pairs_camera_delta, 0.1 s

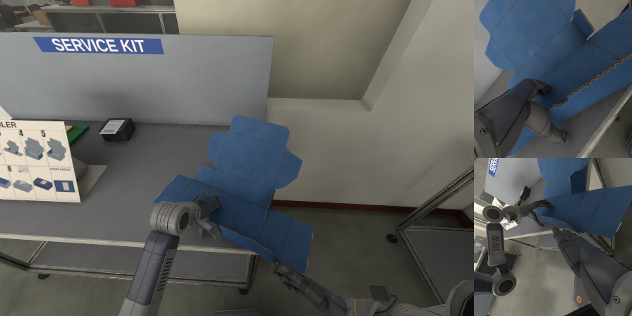R 95 333 419, -93 36 -6, -19 -34 92, 30, tips 55 103 75, 26 143 97, 4 153 101, -18 145 98, -40 123 85. L -92 214 650, -1 70 71, -42 64 -64, 96, tips 16 8 123, 21 -106 124, 4 -109 125, -12 -106 122, -28 -104 103. Base. Camera 1476, 0 -71 -70

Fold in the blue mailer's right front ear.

R: position x=+2 y=-9 z=+11 rotation rx=+0.5 ry=+0.0 rz=+0.0 thumb thumb_x=+0 thumb_y=+0 thumb_z=+0 index index_x=+0 index_y=+0 index_z=+0 middle middle_x=+0 middle_y=+1 middle_z=-1 ring ring_x=+0 ring_y=+0 ring_z=+0 little little_x=+0 little_y=+0 little_z=+0 | L: position x=-1 y=+11 z=+5 rotation rx=-2.7 ry=-0.7 rz=+0.6 grip=-10 thumb thumb_x=+0 thumb_y=+0 thumb_z=+0 index index_x=+0 index_y=+0 index_z=+0 middle middle_x=+0 middle_y=+16 middle_z=+2 ring ring_x=+0 ring_y=+0 ring_z=+0 little little_x=+0 little_y=-1 little_z=+0
